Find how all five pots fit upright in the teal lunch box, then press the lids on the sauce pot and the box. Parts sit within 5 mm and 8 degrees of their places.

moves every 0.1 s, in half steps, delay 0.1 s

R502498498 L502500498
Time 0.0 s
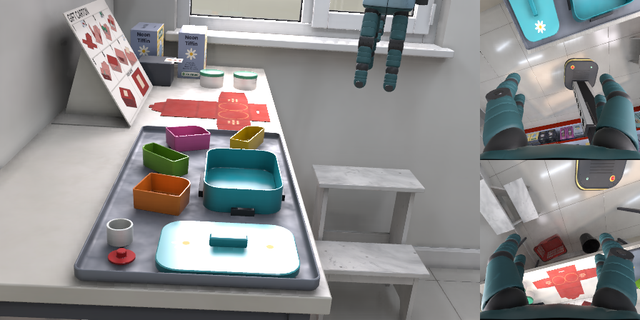C521 R598543601500600500471500404112t519434631i519566631m481566631r481434631e675489608 L554535438500600500528500596112t519566631i519434631m481434631r481566631e587510376

B503500502
B510501508
B521502517
B531503525
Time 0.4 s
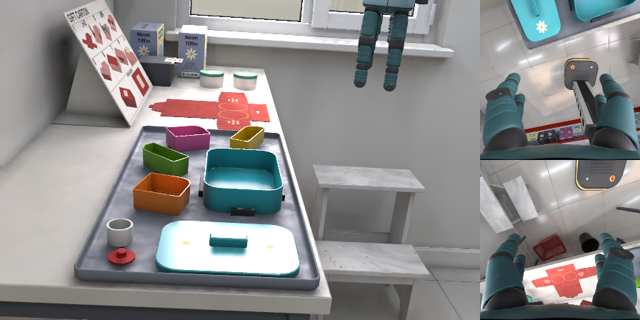C521 R595542600500600500473500404112t519434631i519566631m481566631r481434631e671489608 L553534436500600500527500596112t519566631i519434631m481434631r481566631e586510375

B539505532
B546506537
R499500498 B551506541
B554507544
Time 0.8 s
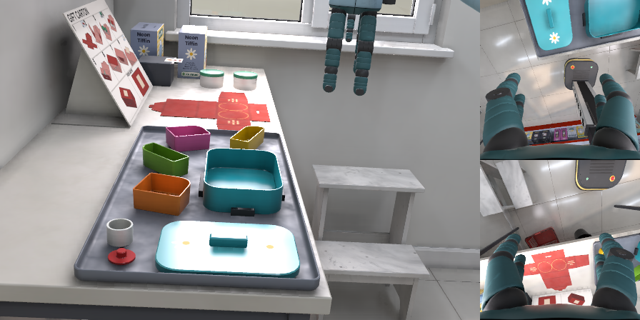C521 R564543595500600500483500402112t519434631i519566631m481566631r481434631e644489611 L539535428500600500517500599112t519566631i519434631m481434631r481566631e580510371

B554507544
B552506542
B548506539
B542505535
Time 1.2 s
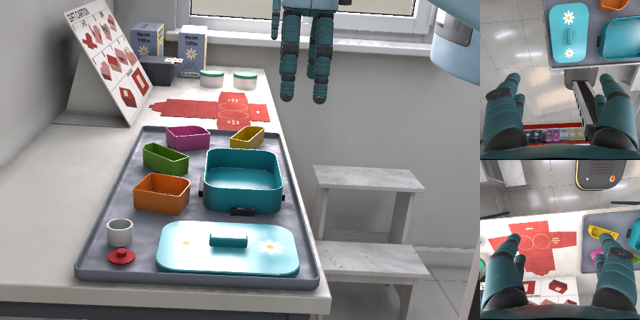C521 R527543585501600500496500400112t519434631i519566631m481566631r481434631e604489610 L523535416500600500504500600112t519566631i519434631m481434631r481566631e572510364

B535504528
B526503521
B515502513
hold
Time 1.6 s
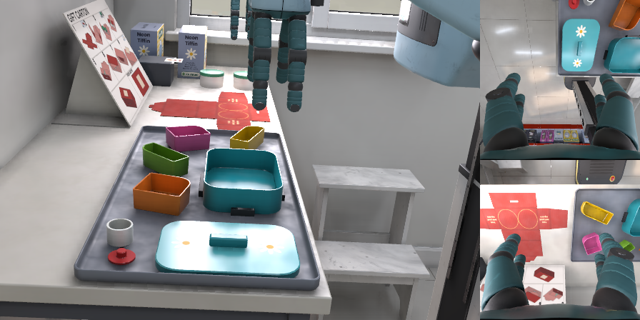C521 R505543575501600500503500400112t519434631i519566631m481566631r481434631e578490607 L515535407500600500496500600112t519566631i519434631m481434631r481566631e567510359

hold
hold
hold
hold
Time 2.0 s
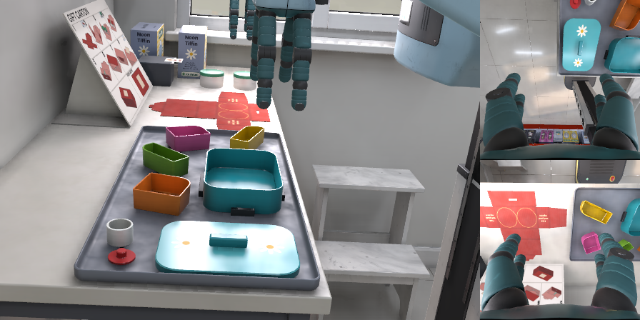C521 R506542575500600500504500400112t519434631i519566631m481566631r481434631e575490607 L516535407500600500496500600112t519566631i519434631m481434631r481566631e567510358

hold
hold
hold
hold
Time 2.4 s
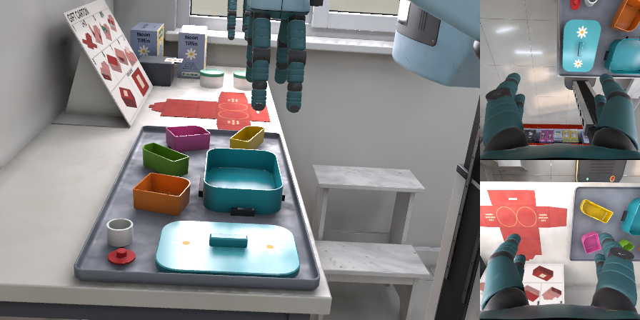C521 R505543575500600500504500400112t519434631i519566631m481566631r481434631e575489606 L515535406500600500496500600112t519566631i519434631m481434631r481566631e567510358

E488507
E462522
E431540
E409553
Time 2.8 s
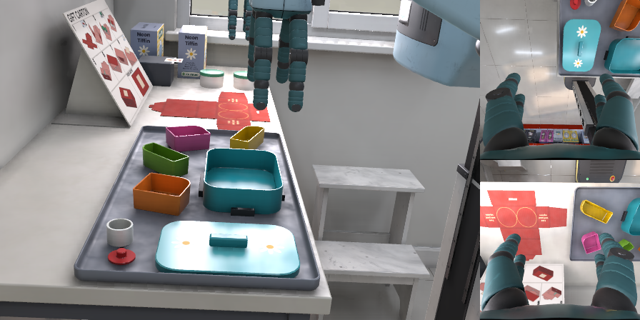C521 R505543575500600500504500400112t519434631i519566631m481566631r481434631e575489606 L515535406500600500496500600112t519566631i519434631m481434631r481566631e567510358

E406555
E426543
hold
hold
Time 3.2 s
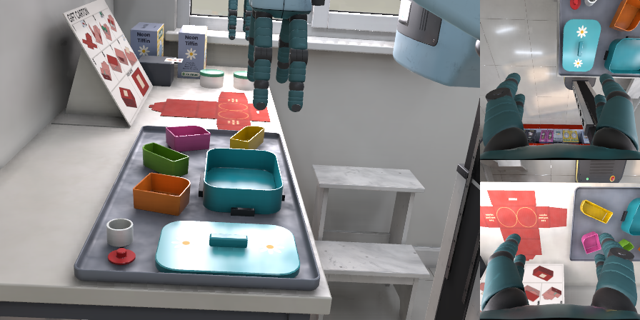C521 R505543575500600500504500400112t519434631i519566631m481566631r481434631e575489606 L515535407500600500496500600112t519566631i519434631m481434631r481566631e567510358

hold
hold
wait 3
R504500500
R508508500500494500500
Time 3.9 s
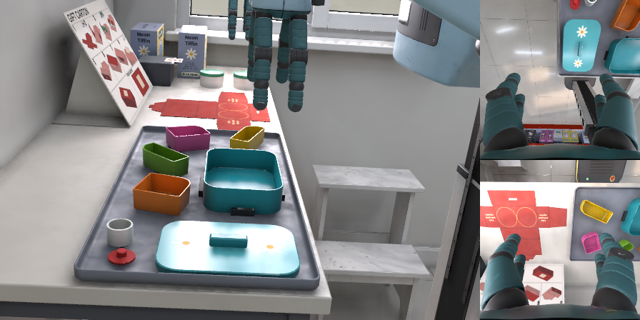C521 R505543575500600500504500400112t519434631i519566631m481566631r481434631e575489606 L515535407500600500496500600112t519566631i519434631m481434631r481566631e567510358

R518522501500486498500e508518504
R530542495498474496500e512536506
R541560481496458494500
R543572459494442494500e504574506
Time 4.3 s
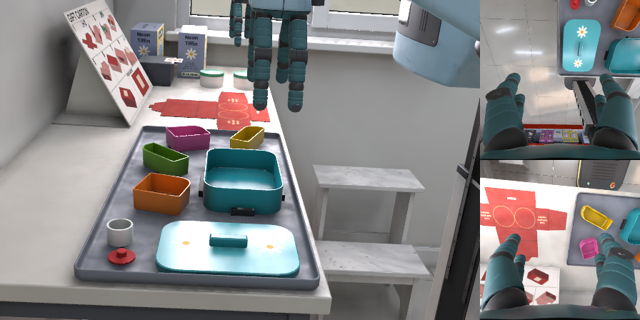C521 R508548575502600499514499401112t519434631i519566631m481566631r481434631e577493607 L515535406500600500496500600112t519566631i519434631m481434631r481566631e567510358

R540576433494428494500e490586502 Le500498500
R535572407494416498500e472592493
R528556387496406502500e455588484
R522544379498406506500e443578478
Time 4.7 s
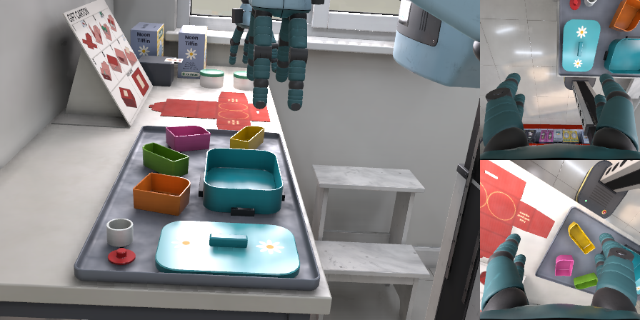C521 R515561563505600498556495417112t519434631i519566631m481566631r481434631e576507608 L515535407500600500496500600112t519566631i519434631m481434631r481566631e566510359

R518526387500412508500e439560474
R515514404500426508500e445542474
R512506432502444508500
R509502462500468506500
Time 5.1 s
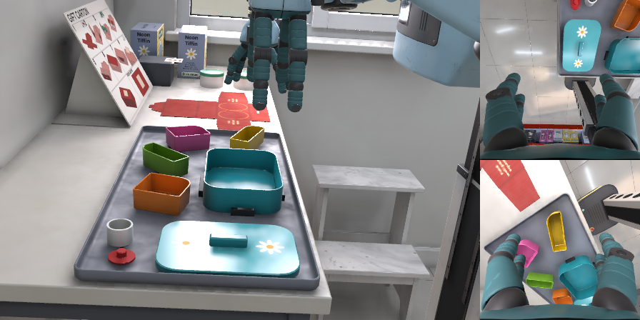C521 R518566544502600500590498456112t519434631i519566631m481566631r481434631e566519603 L515535406500600500496500600112t519566631i519434631m481434631r481566631e566510358

R507502484500486502500e490502496
hold
hold
hold
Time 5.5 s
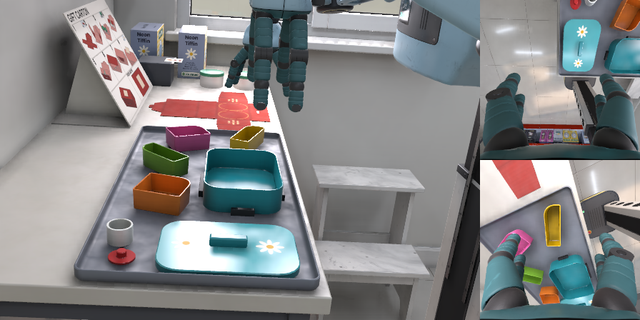C521 R518566541500600500594500465112t519434631i519566631m481566631r481434631e563520602 L515535406500600500496500600112t519566631i519434631m481434631r481566631e567510358

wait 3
R504498500
hold
R504498500
hold
hold
R502506502t500511500i500490500m500490500r500510500
R502516502t500512500i500488500m500488500r500512500
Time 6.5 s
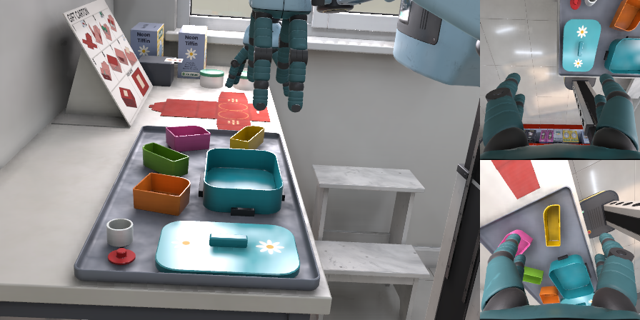C521 R519566541500600500594500465112t519434631i519566631m481566631r481434631e563520602 L515535406500600500496500600112t519566631i519434631m481434631r481566631e567510358

R502528502t500511500i500489500m500489500r500511500
R504538500t500511499i500490499m500490499r500510499
R504548498t500511500i500489500m500489500r500511500
R502554498t500511500i500489500m500489500r500511500
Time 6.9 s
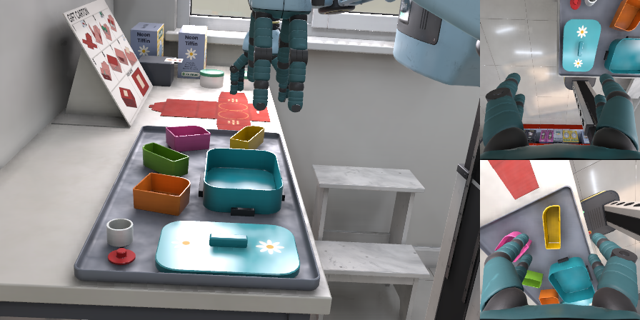C521 R519570541500600500594500465090t519448631i519553631m481553631r481447631e564521602 L515535406500600500496500600112t519566631i519434631m481434631r481566631e567510358

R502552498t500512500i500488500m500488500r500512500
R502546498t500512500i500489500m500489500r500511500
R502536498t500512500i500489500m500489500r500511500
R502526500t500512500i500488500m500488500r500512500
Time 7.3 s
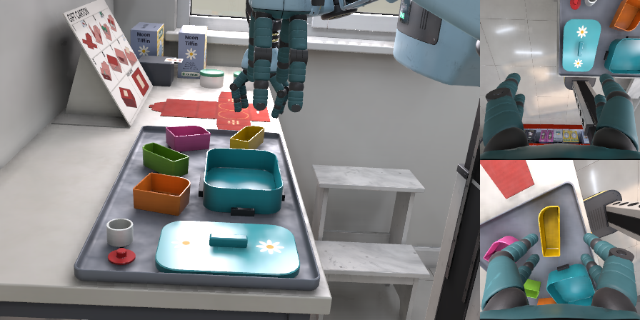C521 R519580540501600500594500465062t519462631i519540631m481540631r481460631e564524601 L515535406500600500496500600112t519566631i519434631m481434631r481566631e567510358

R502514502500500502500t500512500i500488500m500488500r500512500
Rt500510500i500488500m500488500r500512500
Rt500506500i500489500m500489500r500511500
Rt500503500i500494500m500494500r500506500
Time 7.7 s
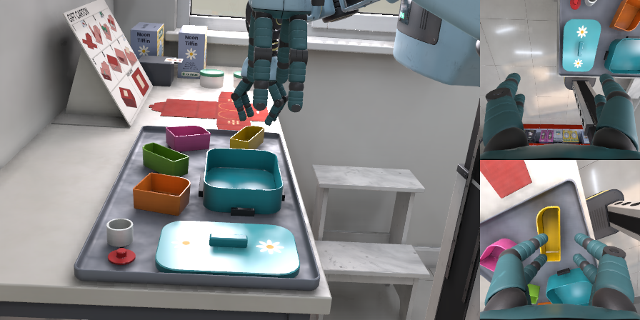C521 R519583541500600500594500465035t519477631i519528632m481528632r481472632e565524601 L515535406500600500496500600112t519566631i519434631m481434631r481566631e567510358

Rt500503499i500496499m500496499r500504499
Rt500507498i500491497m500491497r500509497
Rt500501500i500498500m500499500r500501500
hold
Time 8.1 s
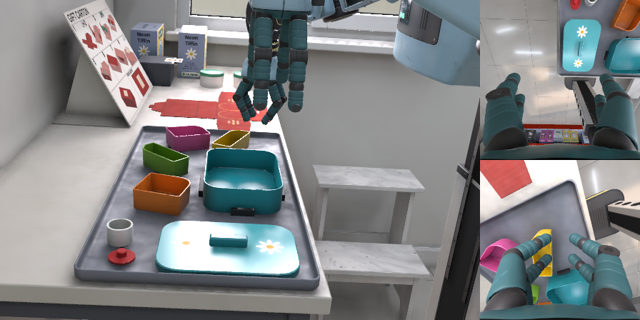C521 R519583541500600500594500465022t519481630i519520631m481520631r481480631e565524601 L515535406500600500496500600112t519566631i519434631m481434631r481566631e567510358

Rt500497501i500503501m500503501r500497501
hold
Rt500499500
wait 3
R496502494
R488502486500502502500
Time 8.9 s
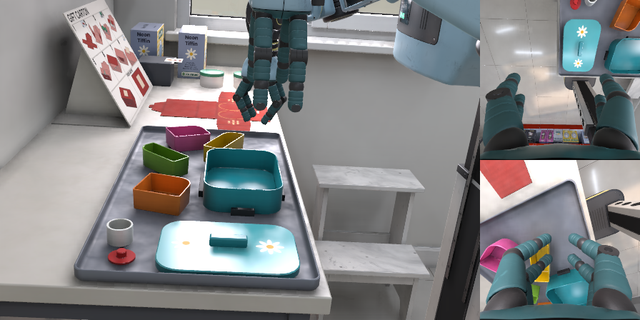C521 R519583541500600500594500465024t519480631i519520631m481520631r481480631e565524601 L515535406500600500496500600112t519566631i519434631m481434631r481566631e567510358

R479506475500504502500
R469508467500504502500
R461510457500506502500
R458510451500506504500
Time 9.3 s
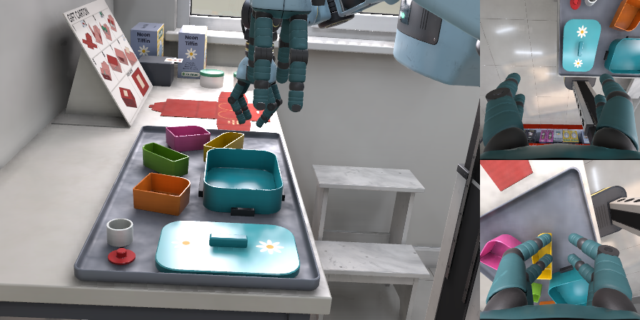C521 R515584537499600500593501463024t519480631i519520631m481520631r481480631e561529598 L515535406500600500496500600112t519566631i519434631m481434631r481566631e567510358

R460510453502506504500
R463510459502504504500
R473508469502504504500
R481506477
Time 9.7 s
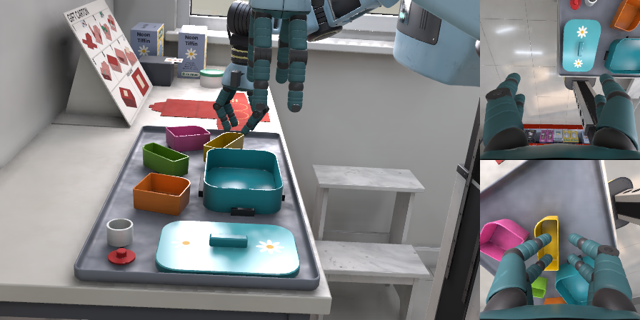C521 R508586529498600501592502460024t519480631i519520631m481520631r481480631e553536590 L515535406500600500496500600112t519566631i519434631m481434631r481566631e567510358

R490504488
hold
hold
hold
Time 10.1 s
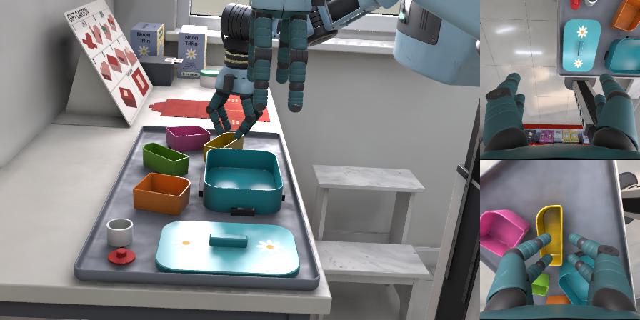C521 R505587526497600501591503459024t519480631i519520631m481520631r481480631e551537587 L515535406500600500496500600112t519566631i519434631m481434631r481566631e567510358

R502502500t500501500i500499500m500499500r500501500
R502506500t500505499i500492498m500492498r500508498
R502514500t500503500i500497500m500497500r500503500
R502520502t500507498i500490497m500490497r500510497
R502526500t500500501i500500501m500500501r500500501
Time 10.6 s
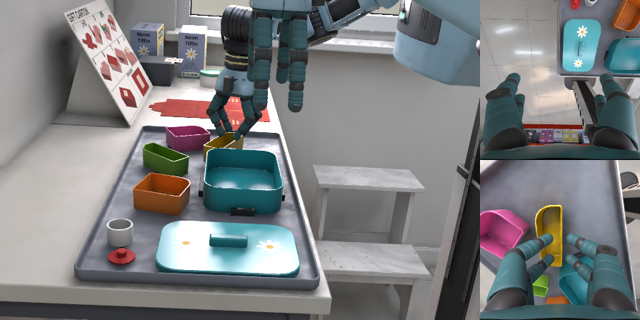C521 R505588525497600501591503459017t519483631i519516630m481516630r481484630e551538587 L515535406500600500496500600112t519566631i519434631m481434631r481566631e567510358

R502528500i500502501m500502501r500498501
R502528500t500497501
R502524500
R502520500
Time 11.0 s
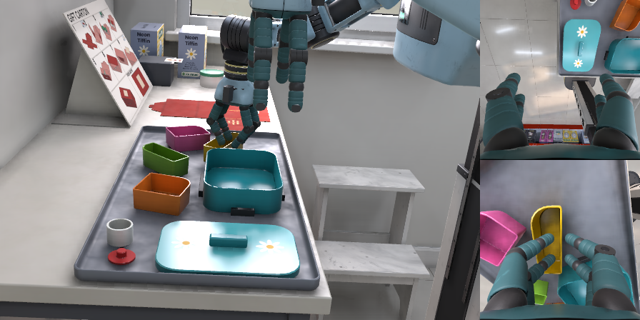C521 R505593525497600501591503459016t519484631i519516631m481516631r481484631e552539586 L515535406500600500496500600112t519566631i519434631m481434631r481566631e567510358

R502514500
hold
hold
hold
